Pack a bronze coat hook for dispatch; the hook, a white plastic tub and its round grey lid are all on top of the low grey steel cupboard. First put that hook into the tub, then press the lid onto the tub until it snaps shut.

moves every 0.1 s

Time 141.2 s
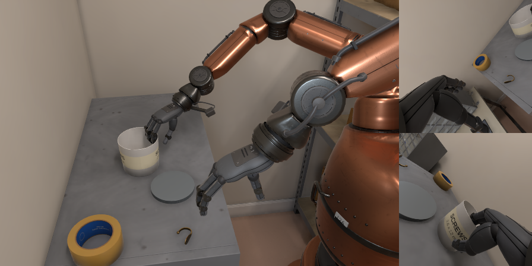C534 R471634447472594480424466444026t513520605i518559605m503558605r490559602e560562503 L512596350501600500599499513081t513510603i518411604m503411605r489410602e604512349

hold
R497485498 L504496489
R495471494 L509493477
R499462486500502499500 L511492470
R505463477501506497500 L511493470
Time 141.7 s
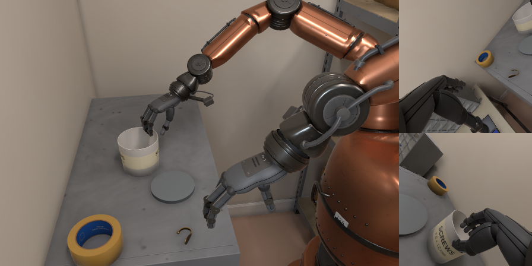C534 R470621443473594480423467446026t513520605i518559605m503558605r490559602e561554499 L515594340501600500599499513081t513510603i518411604m503411605r489410602e608512345

R511478464501511496500 L510493474
R515495453501515495500 L508494480
R517504450500517497500e498471440 L504496489
R518507449499518500500 L501499496
R518513451499518500500
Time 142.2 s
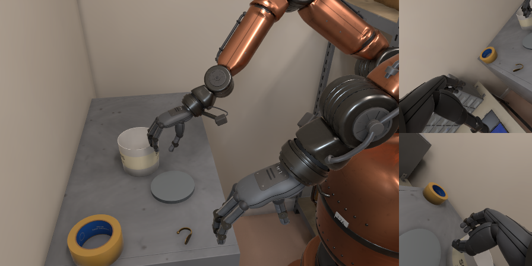C534 R477620420473595487410470469026t513520605i518559605m503558605r490559602e560535470 L518592333501600501599499512081t513510603i518411604m503411605r489410602e612512341

R518516450500517500500
R518517450501517499500e497506443
R518517450501517497500e499511444
R516517452502516494500e502515446
R515517453502515491500e502519451
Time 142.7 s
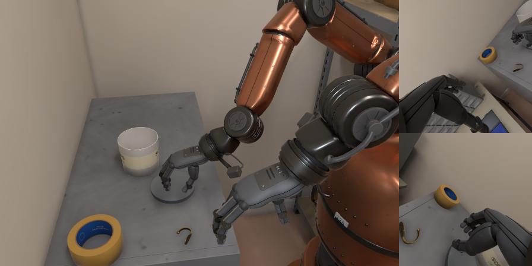C534 R486630391476597497403476501026t513520605i518559605m503558605r490559602e559539440 L518592333501600500599499513081t513510603i518411604m503411605r489410602e612512341

R514515458501514489500
R512514463500512488500
R510511470500510489500 L500500501
R508508476500508490500
R506506483499506492500
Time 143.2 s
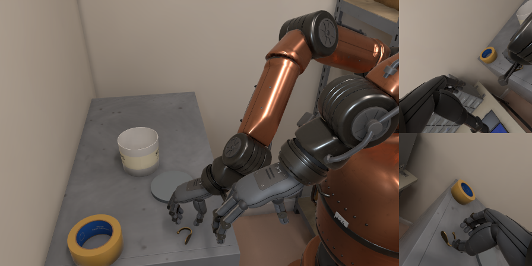C534 R492636374495600501402495519026t513520605i518559605m503558605r490559602e558551424 L518592333501600500599499513081t513510603i518411604m503411605r489410602e612512341

R504505489499504494500
R502502494500502497500
R500500498
hold
hold
hold
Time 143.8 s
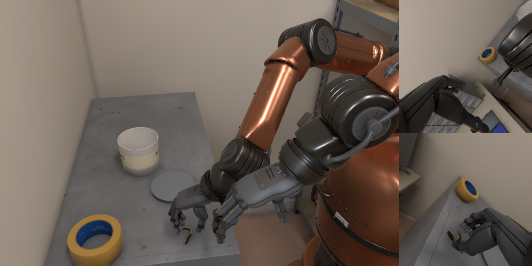C534 R493637371500600500403500523026t513520605i518559605m503558605r490559602e557555422 L518592333501600500599499513081t513510603i518411604m503411605r489410602e612512341

R497507501500501500500
R494516501499502500500
R495519501
R498517501
R499515500
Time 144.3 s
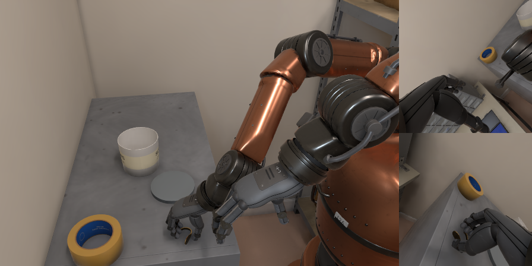C534 R491645371500600499403501525026t513520605i518559605m503558605r490559602e556560421 L518592333501600500599499513081t513510603i518411604m503411605r489410602e612512341

R500512500
R500507500
hold
hold
Rt500506500i500496500m500495500r500495500
hold
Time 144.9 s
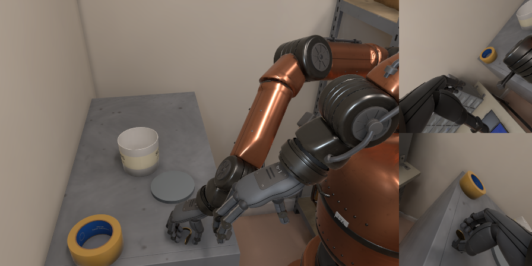C534 R491648371500600499403500525025t512520605i518558605m503558605r490558602e556563420 L518592333501600500599499513081t513510603i518411604m503411605r489410602e612512341

Rt500507500i500495500m500495500r500494500
Rt500507499i500495500m500495500r500494500
Rt500507499i500495500m500495500r500495500
Rt500507499i500495500m500495500r500494500
Ri500495500m500495500r500494500
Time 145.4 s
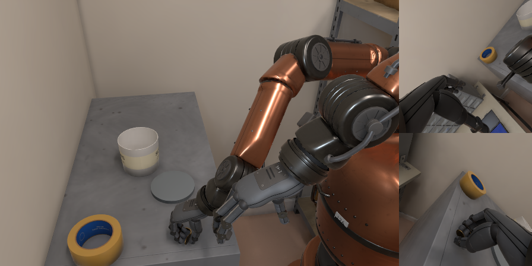C534 R491648371500600499403501525012t512526605i518551605m503550605r490550602e556563420 L518592333501600500599499513081t513510603i518411604m503411605r489410602e612512341

Rt500505500i500495500m500495500r500494500
Rt500504500i500495500m500495500r500495500
Rt500504500i500494500m500495500
Rt500505500i500494500
Rt500503499i500497498m500499499r500496500
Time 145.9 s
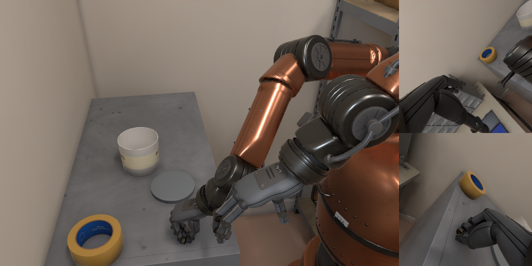C534 R491647371500600499403500525000t512532605i518546606m503543606r489543603e556563420 L518592334501600500599499512081t513510603i518411604m503411605r489410602e612512341

Rt501510496i499494497m500498498
Rt502516493i499492496m500496497
Rt502517493i499491496r501496498
Ri499490496m501495498
hold
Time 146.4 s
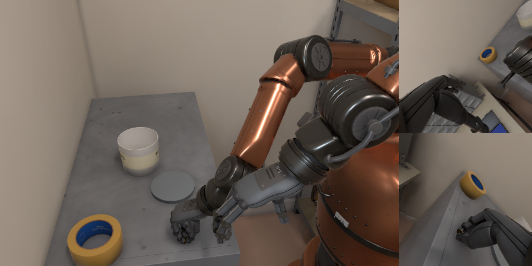C534 R491648371500600499403500525000t513534604i517545605m503543605r490539602e556563420 L518592333501600500599499513081t513510603i518411604m503411605r489410602e612512341

Rr500498499
Rm500496498
R500494502
R499481505
R494470514
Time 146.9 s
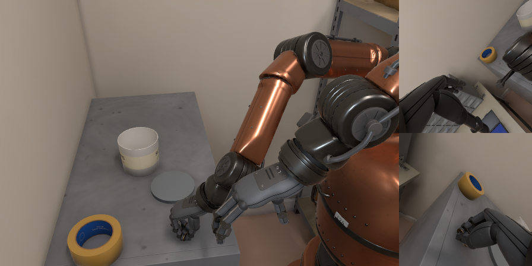C534 R490644372500600499403500525000t513534604i517545605m503542605r489539602e556560421 L518592333501600501599499512081t513510603i518411604m503411605r489410602e612512341

R487467526500498498500
R482468535
R480469539500498498500
R481469538500497497500
R481469539500497497500
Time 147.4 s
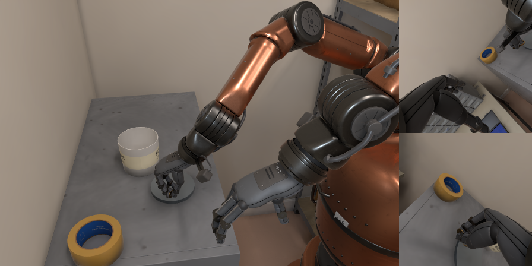C534 R482627390504600499402504521000t513534604i517545605m503542605r489539602e554549438 L518592333501600501599499513081t513510603i518411604m503411605r489410602e612512341

R480473541500498498500
R479477543500498498500
R478482544499497497500
R477487546499497497500
R476492546500497497500
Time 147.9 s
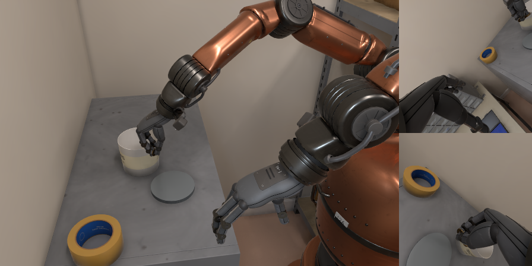C534 R470616414509600499402509516000t513534604i517545605m503542605r489539602e552546455 L518592333501600501599499513081t513510603i518411604m503411605r489410602e612512341

R477496545500497497500
R479499542500497498500t500516494
R482500537500498499500
R485500530500499499500
R489500523500499499500
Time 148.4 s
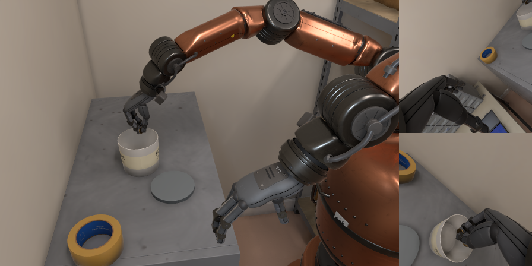C534 R460615436513599499401513512000t513534604i517545606m503542605r489539602e549554464 L518592334501600500599499513081t513510603i518411604m503411605r489410602e612512341

R493500515500499499500
hold
R499499501
hold
hold
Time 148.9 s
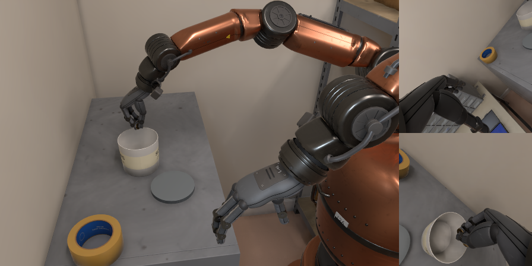C534 R458615439514599499402514511000t513534604i517545606m503542605r489539602e548556465 L518592333501600500599499513081t513510603i518411604m503411605r489410602e612512341

R499511499
R497523498499499500500
R497534499e494515496
R499538500
R501537499
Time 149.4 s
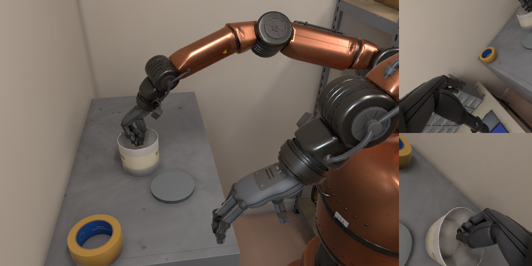C534 R457630439514599498401514510000t513534604i517545606m503542605r489539602e546562464 L518592333501600500599499513081t513510603i518411604m503411605r489410602e612512341

R501532500
R500526500
R500521500
R500517500
R500514500
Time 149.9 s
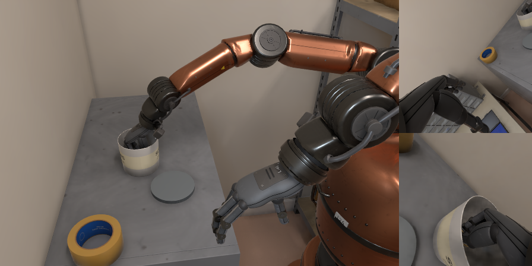C534 R457643439514599498401514510000t513534604i517545606m503542605r489539602e544569464 L518592333501600500599499513081t513510603i518411604m503411605r489410602e612512341

R500508500t499515493r500499500
hold
hold
hold
hold
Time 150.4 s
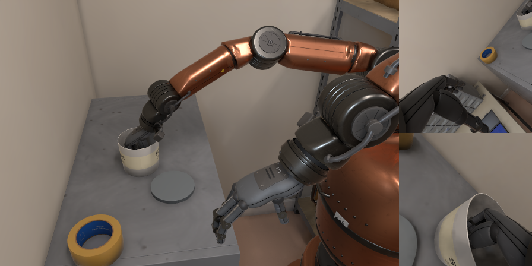C534 R457644439514599498401514510000t512534604i517545606m503543605r489539603e544571463 L518592333501600500599499513081t513510603i518411604m503411605r489410602e612512341

hold
R501498500
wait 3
Rt500508497i500495498m500498499
Rt500499500i500499500m500499500r500499500
Rt500498500i500502500m500502500r500502500
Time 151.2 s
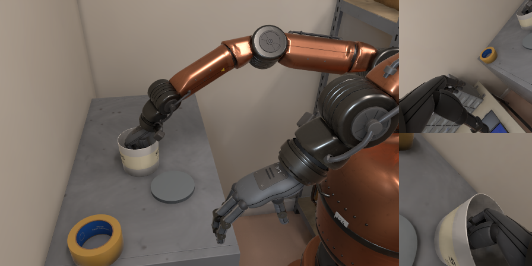C534 R457644439514599498401514510000t512533604i517546606m503543605r489539603e544570463 L518592333501600500599499513081t513510603i518411604m503411605r489410602e612512341

Rt500496500i500504500m500504500r500505500
Rt500494500i500507500m500510500r500511500
Rt500494500i500506500m500508500
Rt500497500i500503500m500505500r501508500
Rr501505500
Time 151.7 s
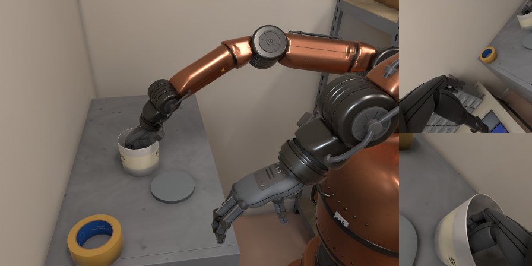C534 R457644439514599498401514510013t512527604i517552606m503552605r489548602e544570463 L518592333501600500599499513081t513510603i518411604m503411605r489410602e612512341

Ri501500500
hold
hold
R500486500 L494506509501505502500t500489501i500512501m500512500r500512500
R500472500 L487513520502510504500
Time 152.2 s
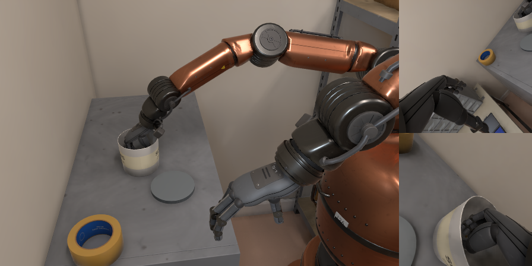C534 R457640439513599498401514510013t512527604i518552606m503552605r490552602e544569464 L516594336499600502600501507075t513505604i518418606m503416605r490416602e611513341

R500460500 L482518527502513506500t500487501i500513500m500512500r500511500
R501454500 L479521531502516507500t500489500i500510500m500512500r500512500
R505456499500499501500 L478523533503517507500t500488500i500512500m500512500r500512500
R510464499500496504500 L477523534504517507500t500489500i500512500m500512500r500512500
R514478498499493509500 L477522534504517507500t500489500i500512500m500512500r500512500
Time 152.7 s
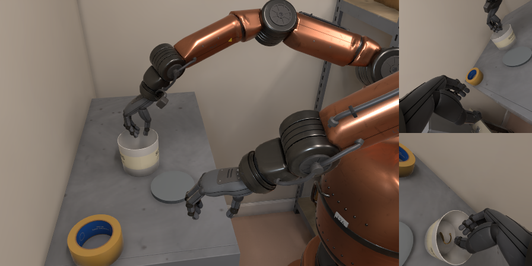C534 R459619438509600499401509506013t512527604i518552606m503552605r490552602e549555467 L504606354488599509597514478040t513488605i518436605m503435605r490434602e599522334

R518490498498491512500 L477523534503517508500t500490500i500512500m500512500r500512500
R521497498498490513500e520465514 L477523534503517508500t500490500i500505500m500505500r500505500
R521499498497490513500e520468506 L478522533504517507500t500496500i500505500m500506500r500506500
R518500498498491511500 L482519527503514506500t500496500m500503500r500503500
R515502498498493508500 L485516521502511505500t500496499i500504499m500502499
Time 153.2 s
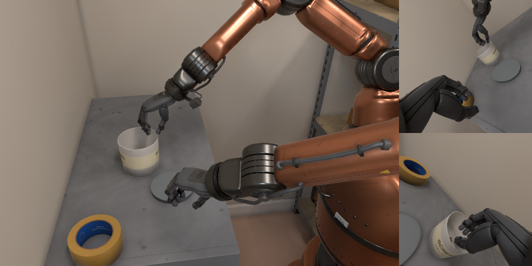C534 R469618437486599495402486488013t512527604i518552606m503552605r490552602e559538473 L492617371480596520584527452020t513478605i518446606m503445606r490445602e586543323

R514502499498494507500 L487513520502510505500t501487497i500508498m500504499
R515506500499493507500 L486515522502511505500t500498500i500499500m500501500
R515507499498492509500 L483517525503512505500i500498501
R515509499498491511500 L480519528503514506500i500496501m500499500
R517514498498491513500 L479520530503515507500m500499500
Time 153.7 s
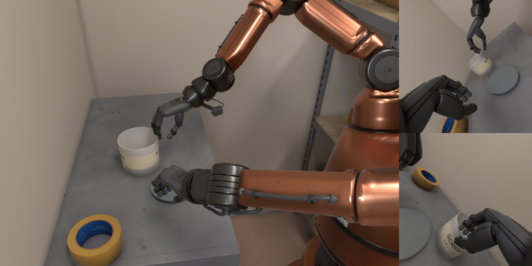C534 R476621436473596490407472476013t512527604i518552606m503552605r490552602e562540486 L484625384477593529569536438015t513474604i518447605m503447605r490445602e575566321

R519519497497491513500 L479521530503515506500
R518523498497492510500 L481519527502514506500t500501500
R514525499498493508500 L485515523502511505500
R510522498499495506500 L489511518502508504500
R507517499500497504500 L492508513502506503500
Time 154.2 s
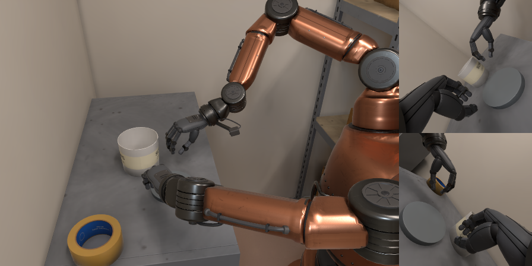C534 R484633435459589482417455466013t512527604i518552606m503552605r490552602e561559503 L475634398476589538549545426017t512475605i518446605m503446605r490445602e565589331

R504509499 L496504506
L499501502500501500500
L500499500
hold
hold
R500505499t500498501i500502500m500502500r500502500 L501505500
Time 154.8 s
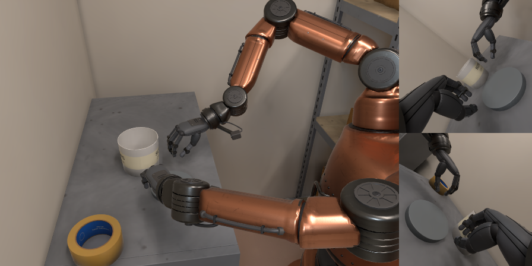C534 R485635434458589482419454465013t512527604i518552606m503552605r490552602e561562504 L474636399476589540546547425017t512475605i518446605m503446605r490445602e564592334

R499511498 L501511501500500501500
R499516497500500501500 L500515502
R498517497 L500516502
R499516498 L501516502
R500513497 L501513501
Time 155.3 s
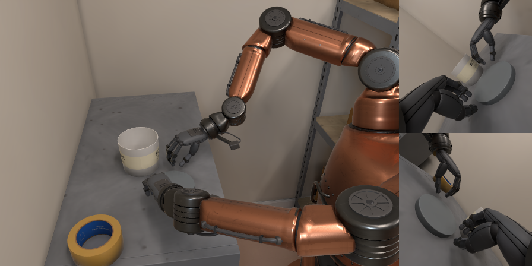C534 R484643433457588482419453465017t512525605i518554606m503554605r490554602e558569503 L474643400475588540546547425017t512475605i518446605m503446605r490445602e564597336

R499509496 L502509503
R498506495 L502505505
R499503495 L502503506
R499501495t501499500 L502501506
R499501495 L502500505
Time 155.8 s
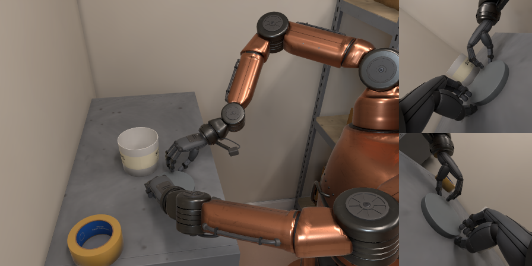C534 R483646431457588482419453465015t511526605i518554606m503554605r490554602e556572501 L475646402475588540546547425016t512475604i518446605m503446605r490445602e564599336

R499501495t502498500 L501500504
Rt502498500 L501500503
Rt503498500
R500501498 Lt502499500
Rt504498500 Lt503499500
R500498498 L500498501
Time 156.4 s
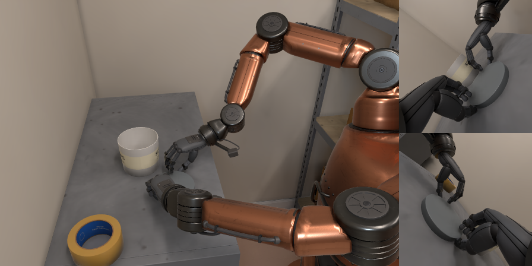C534 R483646430457588482419453465017t510525604i518554606m503554605r490554602e556572500 L475646404475588540546547425017t511476605i518446605m503446605r490445602e564598336

R500487498499499500500t505499501 L500487502t504499500
R500474499 L501473502
R501461499e508469500 L502461501t504497500
R501452499t504504500e511462499 L501454501
R500449500t504505499e514458496 L500450502t504496499e500471496
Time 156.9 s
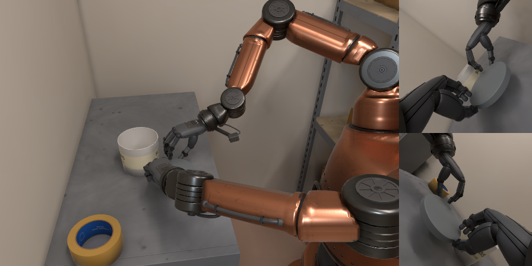C534 R483631430457588481419453465021t513521605i518554606m503554605r490554602e559559500 L475631404475588540546547425019t512477605i518446605m503446605r490445602e564587334

R497450502t503506499e516459495 L498450504
R491455507500498500500t503506499 L494456509501498500500t504496499
R484462512500495500500t503506499 L489462514501495500500
R478474516499491500500t503506499 L487473518500491500500t503496499
R473483518499487500500 L486483520500487500500t503495499
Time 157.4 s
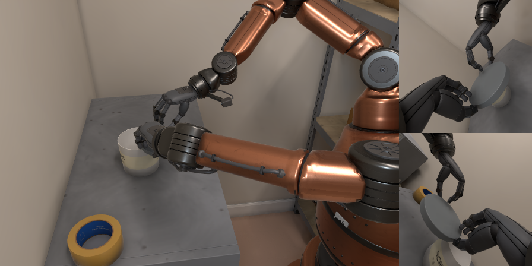C534 R476610435458588478422453459018t512523605i518554606m503554605r490554602e566545500 L471610408472588538552547428018t512477605i518446605m503446605r490445602e563573338

R470491521500485500500t503506499 L485491523501486500500
R469497522500486501500 L483496525501486500500t504495499
R470500520499487501500t504506499 L484499524501486500500
R473502518499487500500 L485500522500487501500t505494499
R476503517500489500500 L486501521500490501500
